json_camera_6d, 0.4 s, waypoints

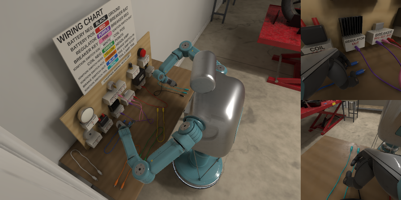R 170 -143 1457, 7 0 100, 86 51 -6, 10, tips 18 29 106, 18 66 108, 6 43 74. L -175 180 1278, 34 11 94, 87 35 -35, 11, tips 18 -29 106, 18 -65 107, 6 -44 74. Base. Camera 1927, -6 -62 -78
{"right": {"position": [0.170, -0.143, 1.457], "rotation": [0.506, -0.861, -0.041, 0.859, 0.508, -0.060], "gripper": 0.010, "thumb": [0.018, 0.029, 0.106], "index": [0.018, 0.066, 0.108], "middle": [0.006, 0.043, 0.074]}, "left": {"position": [-0.175, 0.180, 1.278], "rotation": [0.363, -0.931, -0.024, 0.869, 0.348, -0.351], "gripper": 0.011, "thumb": [0.018, -0.029, 0.106], "index": [0.018, -0.065, 0.107], "middle": [0.006, -0.044, 0.074]}, "base": [0.000, 0.000, 0.000]}

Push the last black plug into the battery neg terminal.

{"right": {"position": [0.196, -0.114, 1.443], "rotation": [0.717, -0.664, -0.212, 0.587, 0.739, -0.331], "gripper": 0.011, "thumb": [0.018, 0.029, 0.106], "index": [0.018, 0.066, 0.108], "middle": [0.006, 0.043, 0.074]}, "left": {"position": [-0.175, 0.180, 1.278], "rotation": [0.363, -0.931, -0.024, 0.869, 0.348, -0.351], "gripper": 0.010, "thumb": [0.018, -0.029, 0.106], "index": [0.018, -0.065, 0.107], "middle": [0.006, -0.044, 0.074]}, "base": [0.000, 0.000, 0.000]}
